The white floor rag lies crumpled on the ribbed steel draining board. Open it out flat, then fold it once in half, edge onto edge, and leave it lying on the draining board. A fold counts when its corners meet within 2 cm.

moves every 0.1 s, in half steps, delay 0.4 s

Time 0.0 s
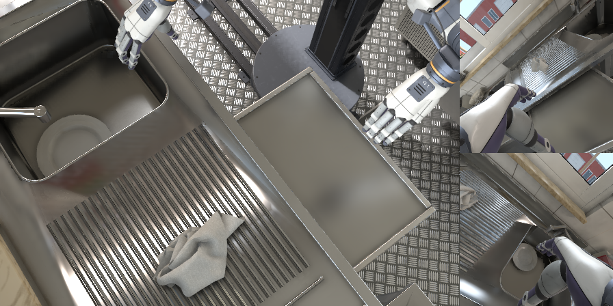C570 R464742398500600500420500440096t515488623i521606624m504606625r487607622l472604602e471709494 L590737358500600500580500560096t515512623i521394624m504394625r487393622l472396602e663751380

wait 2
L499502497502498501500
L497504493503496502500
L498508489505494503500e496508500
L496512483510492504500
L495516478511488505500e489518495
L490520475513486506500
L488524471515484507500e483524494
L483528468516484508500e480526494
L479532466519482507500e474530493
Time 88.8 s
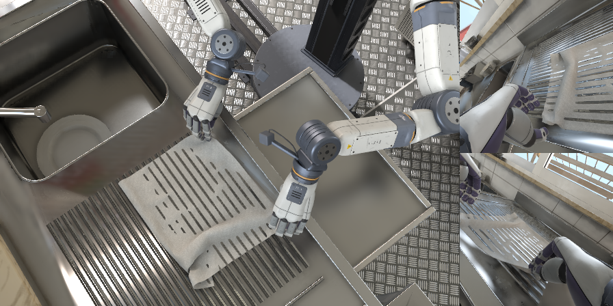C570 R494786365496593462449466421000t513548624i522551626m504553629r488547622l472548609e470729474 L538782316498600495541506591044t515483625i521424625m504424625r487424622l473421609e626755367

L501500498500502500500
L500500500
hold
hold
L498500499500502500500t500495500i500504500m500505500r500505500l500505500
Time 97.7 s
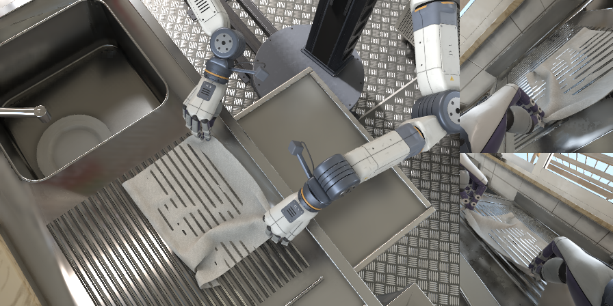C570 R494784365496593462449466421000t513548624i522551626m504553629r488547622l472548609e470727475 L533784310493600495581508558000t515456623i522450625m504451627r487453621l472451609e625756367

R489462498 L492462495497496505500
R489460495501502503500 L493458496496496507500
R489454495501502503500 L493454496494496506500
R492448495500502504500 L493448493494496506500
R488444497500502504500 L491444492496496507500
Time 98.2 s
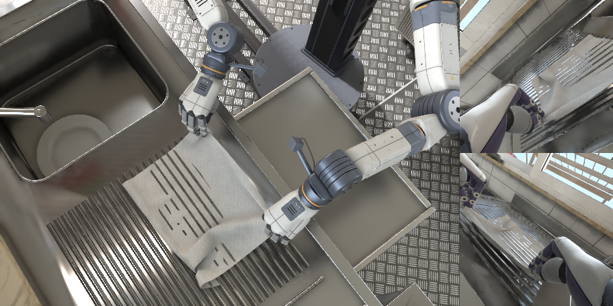C570 R491777365494592462449465422000t513548624i522551626m504553629r488547622l472548609e470722476 L532776309491599493580512559000t515456623i522450625m504451627r487453621l472451609e624754366

R487444499500502504500 L490442494496496507500
R485442498501502503500 L490440496496496507500
R486442496500502504500 L491440499494496506500
R487436494 L492436497493496507500
R487434494500500504500 L495436497493496507500
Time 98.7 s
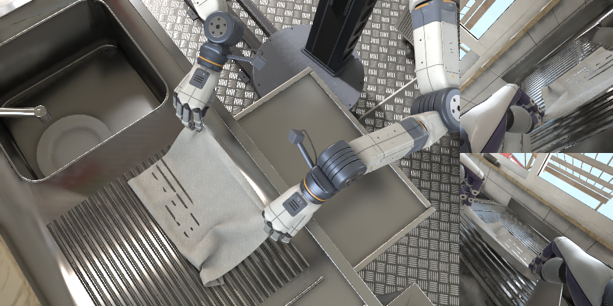C570 R488764364491592462449463422000t513548624i522551626m504553629r488547622l472548609e471715476 L529764307485598489577518561000t515455623i522450626m504451627r487453621l472451609e622750365

R485430493500500504500 L496432495493496507500e493472496
R488432493500500504500 L496432495493496507500
R490432494500500504500 L494430494493496507500
R492430495e515464502 L494432494495496508500
R494434494498502503500 L496434495495496508500
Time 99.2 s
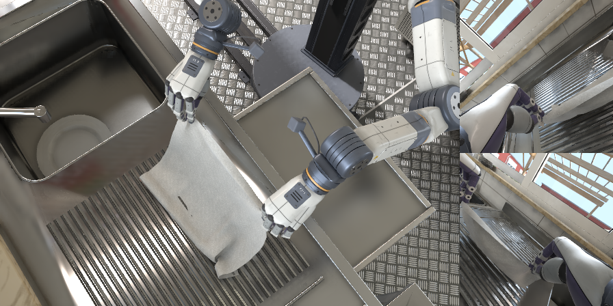C570 R485749363487592462449461423000t513548624i522551626m504553629r488547622l472548609e472707478 L527748306480597483574526562000t515455623i522450626m504451627r487453621l472451609e619745364

R496432495498502503500 L501436498493496507500
R498436499500500504500 L502438501493496507500
R498438503500500504500 L502442504493496507500
R501446503 L501444503
R500450500 L501444503495498504500
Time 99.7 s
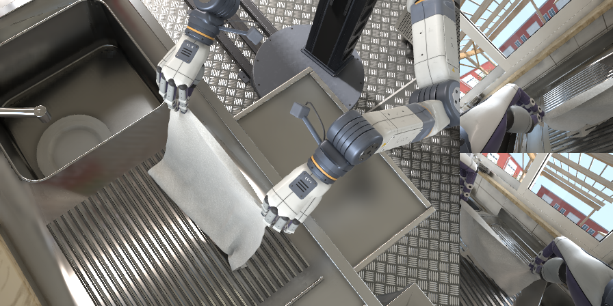C570 R483732361484591462450459424000t513548624i522551626m504554629r488547622l472548609e476700478 L526732305474594478570534563000t515455623i522450626m504451627r487453621l472451609e616738364

R501452498499500502500 L499448502
R500456500 L501454503498498503500
R500460500 L499458502498498503500
R498462499 L500462500496498502500e496476502
R500466500499502502500e513486499 L501470498497498501500
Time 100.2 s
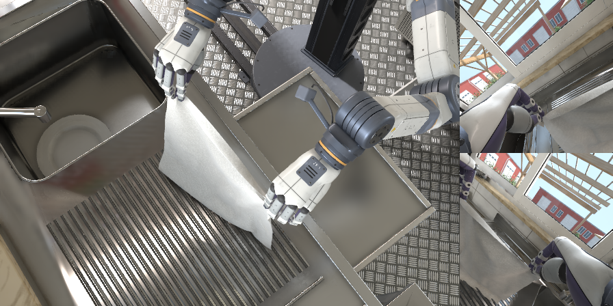C570 R482718361482590461451458424000t513548624i522551626m504553629r488547622l472548609e479694478 L526717305471592472566540563000t515455623i522450626m504451627r487453621l472451609e614733364

R502468501 L504472498499498502500
R503472502 L503474499499498502500
R503480502 L503480499499498502500
R500484500 L498482499
R498484499 L497486498499500502500
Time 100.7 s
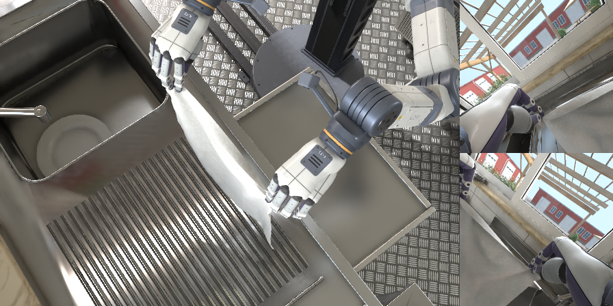C570 R482709361481590461451457424000t513548624i522551626m504554629r488547622l472548609e482691478 L526708305470591470565542563000t515455623i522450626m504451627r487453621l472451609e612727364

R498488499 L498488499
R500490500 L500490500
R502494501 L499492502
R500494500
hold
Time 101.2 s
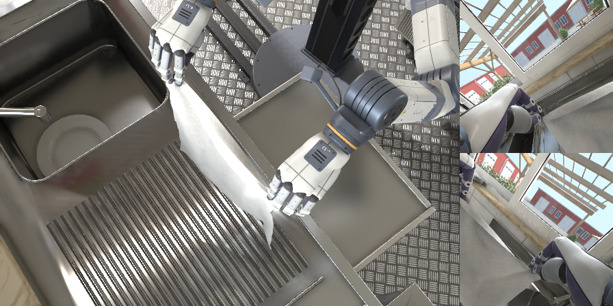C570 R483704361481590461451456424000t513548624i522551626m504554629r488547622l472548609e483690478 L526703305469590469564544564000t515455623i522450626m504451627r487453621l472451609e611725364

hold
hold
hold
hold
hold
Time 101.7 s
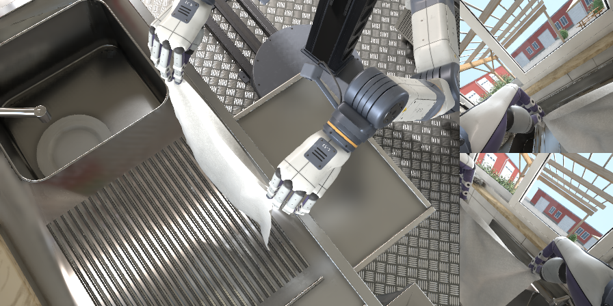C570 R483703361481590461451456424000t513548624i522551626m504554629r488547622l472548609e483689477 L526702305469590469563544564000t515455623i522450626m504451627r487453621l472451609e611724365

hold
hold
L503500499
hold
hold
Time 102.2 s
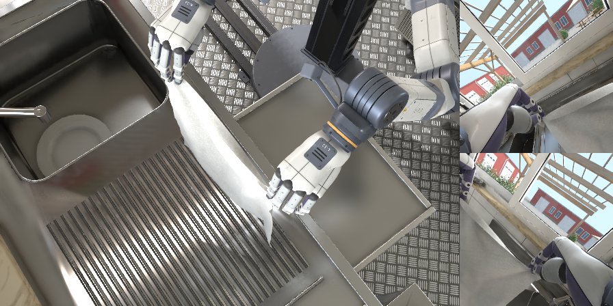C570 R483703361481590461451456424000t513548624i522551626m504554629r488547622l472548609e483689477 L526702305469590469563544564000t515455623i522450626m504451627r487453621l472451609e611724365

hold
hold
hold
hold
hold
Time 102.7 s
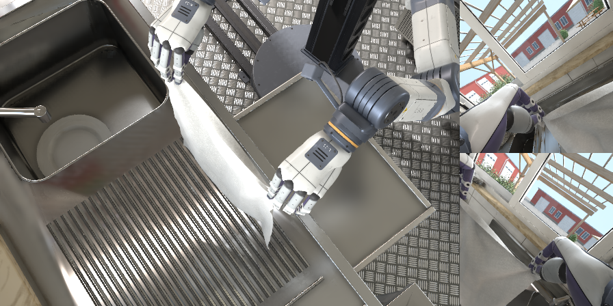C570 R483703361481590461451456424000t513548624i522551626m504554629r488547622l472548609e483689477 L526702305469590469563544564000t515455623i522450626m504451627r487453621l472451609e611724364

hold
hold
hold
hold
hold
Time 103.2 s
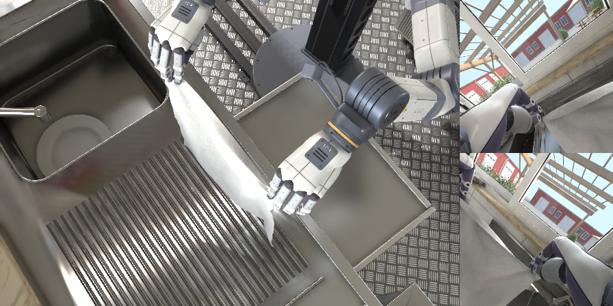C570 R483703361481590461451456424000t513548624i522551626m504554629r488547622l472548609e483689477 L526702305469590469563544564000t515455623i522450626m504451627r487453621l472451609e611724364

hold
hold
hold
hold
hold
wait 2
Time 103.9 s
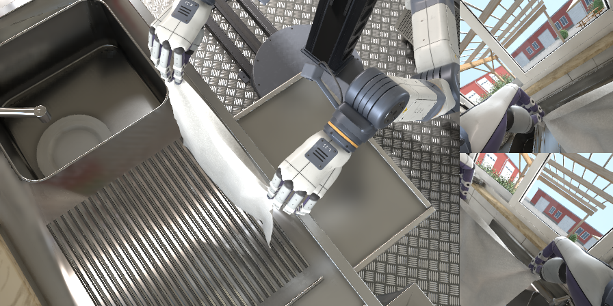C570 R483703361481590461451456424000t513548624i522551626m504553629r488547622l472548609e483689477 L526702305469590469563544564000t515455623i522450626m504452627r487453621l472451609e611724364

hold
hold
hold
hold
hold
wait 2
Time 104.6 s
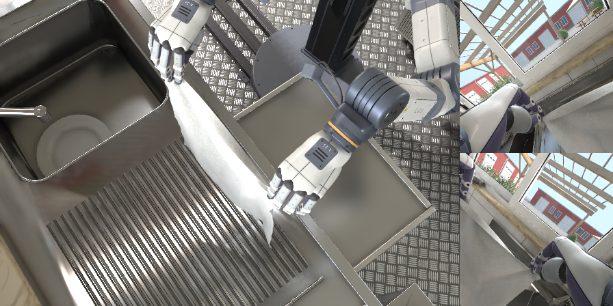C570 R483703361481590461451456424000t513548624i522551626m504554629r488547622l472548609e483689477 L526702305469590469563544564000t515455623i522450626m504452627r487453621l472451609e611724364

hold
hold
hold
hold
hold
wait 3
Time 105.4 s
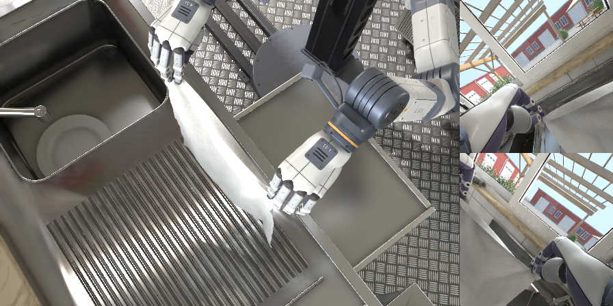C570 R483703361481590461451456424000t513548624i522551626m504554629r488547622l472548609e483689477 L526702305469590469563544564000t515455623i522450626m504452626r487453621l472451609e611724364

hold
hold
hold
hold
hold
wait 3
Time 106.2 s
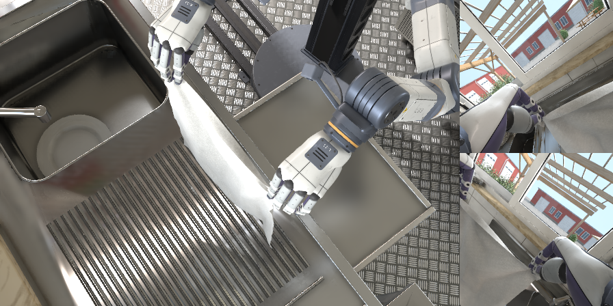C570 R483703361481590461451456424000t513548624i522551626m504554629r488547622l472548609e483689477 L526702305469590469563544564000t515455623i522450626m504452626r487453621l472451609e611724364

hold
hold
hold
hold
hold
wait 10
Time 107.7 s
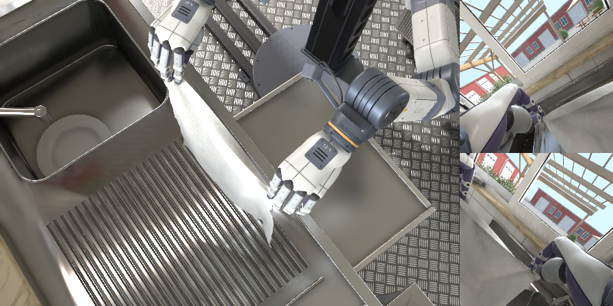C570 R483703361481590461451456424000t513548624i522551626m504554629r488547622l472548609e483689477 L526702305469590469563544564000t515455623i522450626m504452626r487453621l472451609e611724364

hold
hold
hold
hold
hold
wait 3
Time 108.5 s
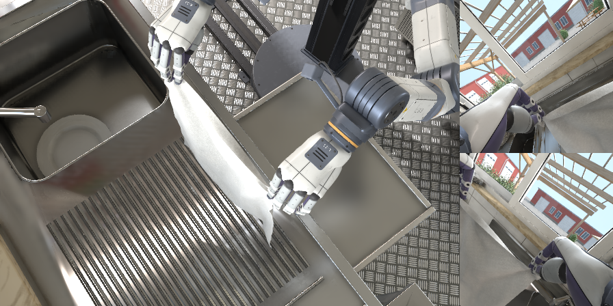C570 R483703361481590461451456424000t513548624i522551626m504554629r488547622l472548609e483689477 L526702305469590469563544564000t515455623i522450626m504452626r487453621l472451609e611724364

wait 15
Li496524487
hold
hold
hold
hold
hold
hold
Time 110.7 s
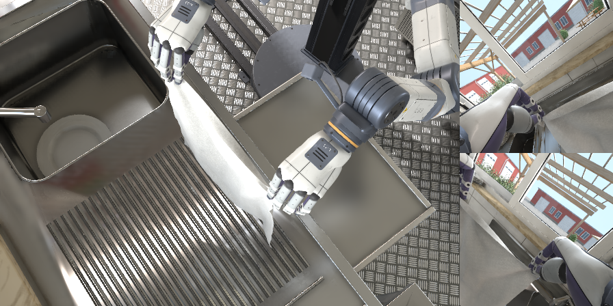C570 R483703361481590461451456424000t513548624i522551626m504554629r488547622l472548609e483689477 L526702305469590469563544564000t514455623i522449626m504451626r487453621l472451609e611724364

hold
hold
hold
hold
hold
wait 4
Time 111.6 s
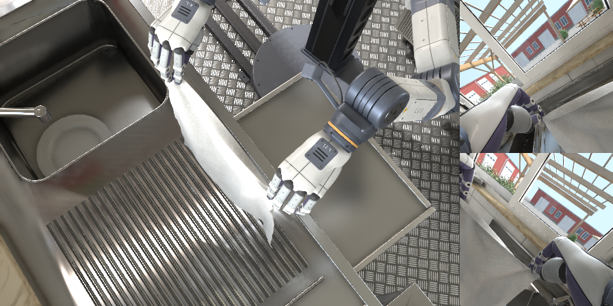C570 R483703361481590461451456424000t513548624i522551626m504554629r488547622l472548609e483689477 L526702305469590469563544564000t514455623i522449626m504451627r487453621l472451609e611724364

hold
hold
hold
hold
hold
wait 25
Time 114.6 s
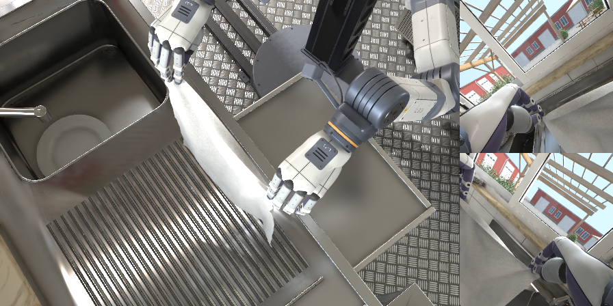C570 R483703361481590461451456424000t513548624i522551626m504554629r488547622l472548609e483689477 L526702305469590469563544564000t514455623i522449626m504451627r487453621l472451609e611724364

hold
hold
hold
hold
hold
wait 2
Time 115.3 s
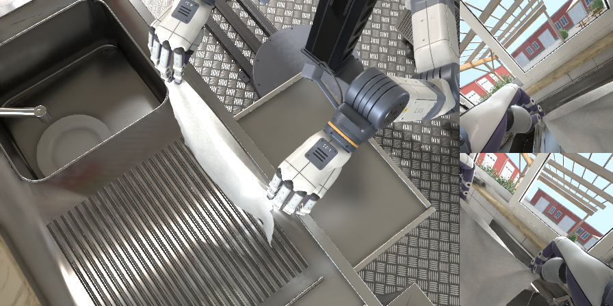C570 R483703361481590461451456424000t513548624i522551626m504554629r488547622l472548609e483689477 L526702305469590469563544564000t514455623i522449626m504451627r487453621l472451609e611724364

hold
hold
R467490477490498508500 L464490475490496508500
R430482451480496516500 L425482450480494516500
R389488425473494521500 L385488427473492523500
R366502413468492520500 L368502416472492525500
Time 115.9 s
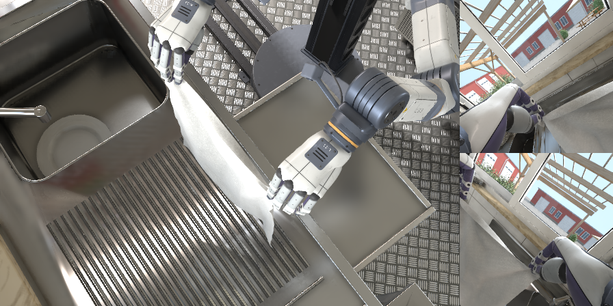C570 R483703361481590461451456424000t513548624i522551626m504554629r488547622l472548609e483689477 L526702305469590469563544564000t514455623i522449626m504451627r487453621l472451609e611724364

R367514415466492521500 L370516418470490526500
R386522425464490520500 L387526431468490527500
R424548452473492516500 L425550455475492520500
R465582480489496507500 L465584480490496508500
R497630501507500497500 L498630496506498494500
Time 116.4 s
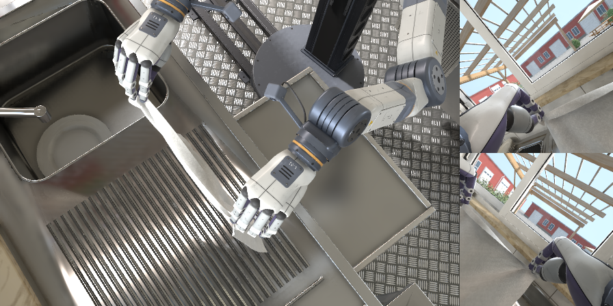C570 R461700346472578444461437432000t513548624i522551626m504554629r488547622l472548609e484700468 L504700290458578454552563558000t514455623i522450626m504452626r487453621l472451609e589721370

R515672510519504488500 L515668502517500485500e541590476
R537696524530506483500 L538690515525502480500
R562696540532508483500 L562692532527506477500
R584666558530510483500 L586666555527508477500
R597638571528510482500 L601638569526510478500e630574485
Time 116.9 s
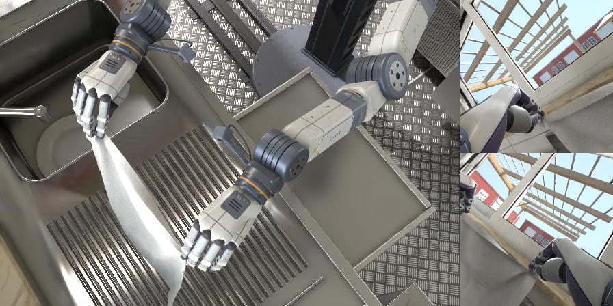C570 R449720338470570436468429438000t513548624i522551626m504554629r488547622l472548609e480715466 L491719283455570445545571554000t514455623i522450626m504452626r487453621l472451609e584734371

R593608573524510484500 L600612573523512479500
R584592565523510486500 L590600564519512481500
R572578550519510488500 L572582550517510485500
R561562539515508491500t507536478 L560564536512508489500
R543538525510504495500 L542538524507506493500
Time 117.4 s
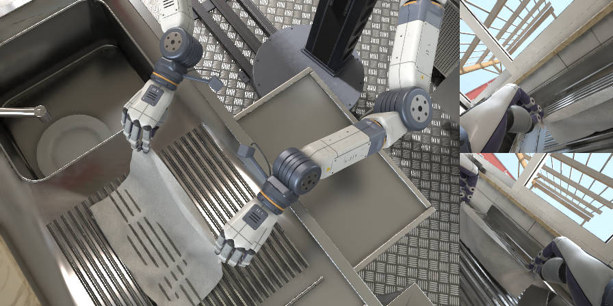C570 R466762351477587456454451426000t513549624i522551626m504554629r488547622l472548609e472724472 L509761294467587463559549564000t514455623i522450626m504452626r487453621l472451609e612755367

R521516511 L521516511
hold
hold
hold
R500500500
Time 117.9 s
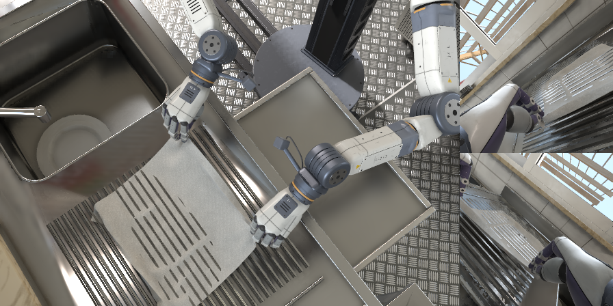C570 R482777362481593468446463424000t513549624i522552626m504554629r488547622l472548609e472727472 L525778305473593474568537564000t514455623i522450626m504452626r487453621l472451609e627760368

hold
hold
hold
hold
L500500500
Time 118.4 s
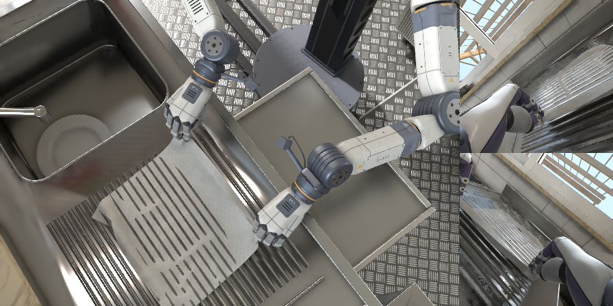C570 R482778362482593469446464424000t513549624i522552626m504554629r488547622l472548609e472727472 L525778305474593474568537564000t514455623i522450626m504452626r487453621l472451609e627760368

hold
hold
hold
hold
hold
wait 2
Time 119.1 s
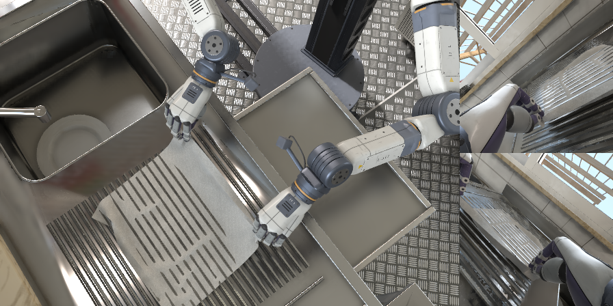C570 R482778362482593469446464424000t513549624i522552626m504554629r488547622l472548609e472727472 L525778305474593474568537564000t514455623i522450626m504452626r487453621l472451609e627760368

hold
hold
hold
hold
hold
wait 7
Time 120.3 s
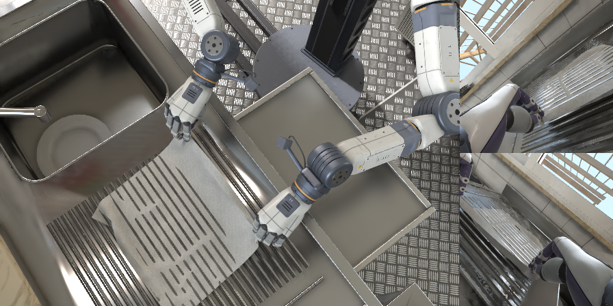C570 R482778362482593469446464424000t513549624i522552626m504554629r488547622l472548609e472727472 L525778305474593474568537564000t514455623i522450626m504452626r487453621l472451609e627760368

hold
hold
hold
hold
hold
hold
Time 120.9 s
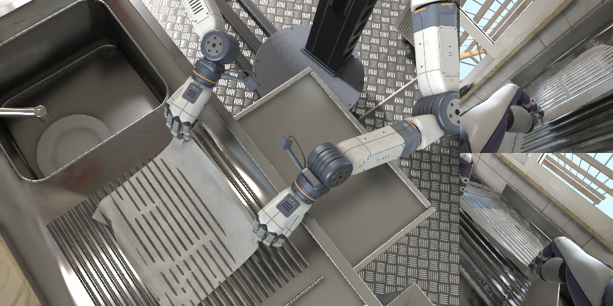C570 R482778362482593469446464424000t513549624i522552626m504554629r488547622l472548609e472727472 L525778305474593474568537564000t514455623i522450626m504452626r487453621l472451609e627760368

hold
hold
hold
hold
hold
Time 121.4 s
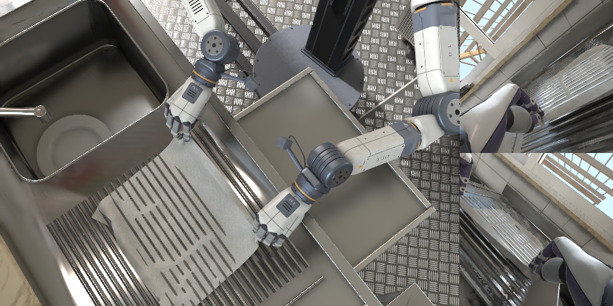C570 R482778362482593469446464424000t513549624i522552626m504554629r488547622l472548609e472727472 L525778305474593474568537564000t514455623i522450626m504452626r487453621l472451609e627760368

hold
hold
hold
hold
hold
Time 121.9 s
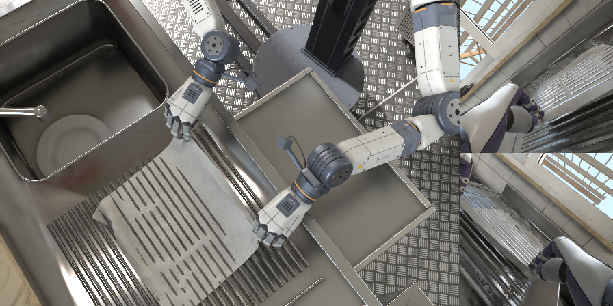C570 R482778362482593469446464424000t513549624i522552626m504554629r488547622l472548609e472727472 L525778305474593474568537564000t514455623i522450626m504452626r487453621l472451609e627760368

hold
hold
hold
hold
hold
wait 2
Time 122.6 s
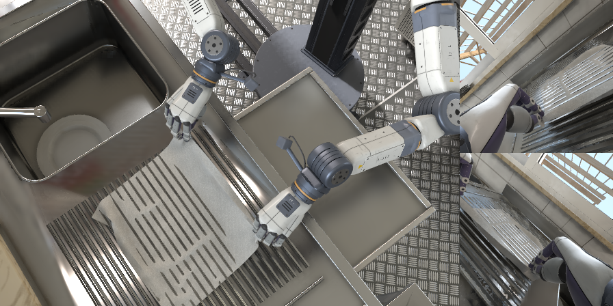C570 R482778362482593469446464424000t513549624i522552626m504554629r488547622l472548609e472727472 L525778305474593474568537564000t514455623i522450626m504452626r487453621l472451609e627760368

hold
hold
hold
hold
hold
hold
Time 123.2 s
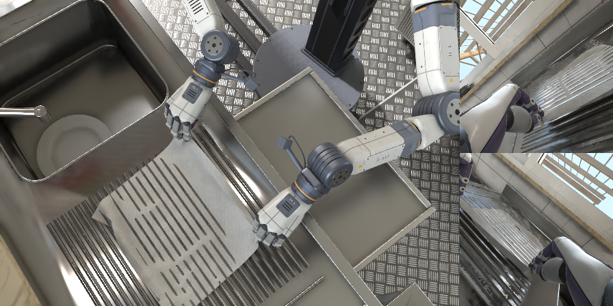C570 R482778362482593469446464424000t513549624i522552626m504554629r488547622l472548609e472727472 L525778305474593474568537564000t514455623i522450626m504452626r487453621l472451609e627760368

hold
hold
hold
hold
hold
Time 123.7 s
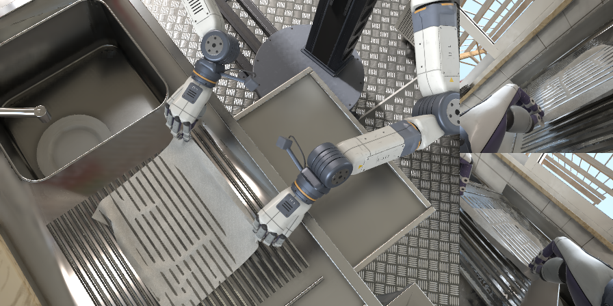C570 R482778362482593469446464424000t513549624i522552626m504554629r488547622l472548609e472727472 L525778305474593474568537564000t514455623i522450626m504452626r487453621l472451609e627760368

hold
hold
hold
hold
R502500501 L502502501
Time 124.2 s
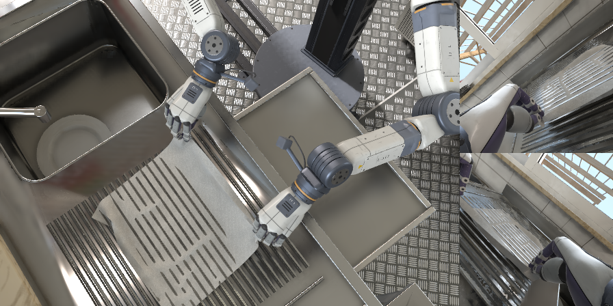C570 R482778362482593469446464424000t513549624i522552626m504554629r488547622l472548609e472727472 L525778305474593474568537564000t514455623i522450626m504452626r487453621l472451609e627760368

R503502502 L503502502503500499500
R506508502500502500500 L506506502504500498500
R510512504 L508510503502502497500
R513516506 L510516506503502495500
R515518510500502500500 L512520510506502494500
R518524513 L516522512507504493500
R522528514498504499500 L519524512507504493500
R524526515 L520524510507504493500
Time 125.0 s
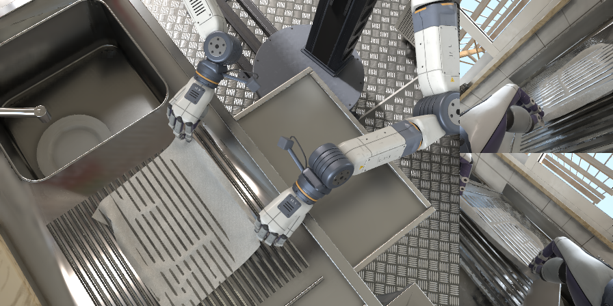C570 R484780363481593469445464424000t513549624i522552626m504554629r488547622l472548609e472728472 L526780306475594476569534564000t514455623i522450626m504452626r487453621l472451609e628760368

R525522513500504500500 L518522509508504491500
R522518514 L515518510508504491500
R522516514501504498500 L514514511508504491500
R522512514 L516512512508504491500
R525508513500504500500 L516510515508506491500
